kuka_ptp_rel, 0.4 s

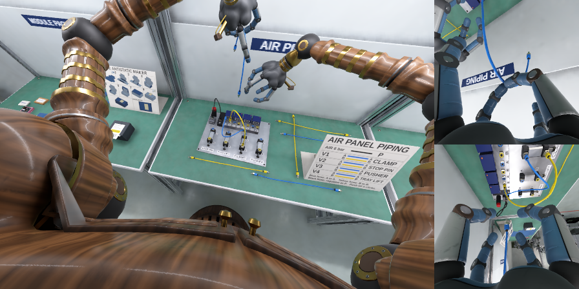R joints 34 92 -98 86 116 -57 -86, 768 -6 344, 0 54 -84, -64 64 41, 70, tips 0 -44 179, 45 0 179, 0 45 178, -45 0 179. L joints 39 93 -71 101 71 -78 -11, 839 90 573, 59 -23 -77, -16 91 -39, 0, tips 0 7 164, 115 0 177, 0 -10 163, -116 0 177. Torso joints 450. Base. Camera 105 17 877, 49 13 -86, 25 -97 0

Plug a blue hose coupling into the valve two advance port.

R: PTP_REL {A1 -2.47, A2 -0.57, A3 -0.01, A4 -0.43, A5 -1.48, A6 0.81, A7 2.30}
R: GRIP(63.9)
R: SET_thumb({thumb_x 0.0, thumb_y 5.1, thumb_z 0.0})
R: SET_index({index_x -5.1, index_y 0.0, index_z 0.1})
R: SET_middle({middle_x 0.0, middle_y -4.1, middle_z 0.1})
R: SET_ring({ring_x 5.1, ring_y 0.0, ring_z 0.1})
L: PTP_REL {A1 0.02, A2 -0.02, A3 0.00, A4 -0.04, A5 0.01, A6 0.03, A7 -0.05}
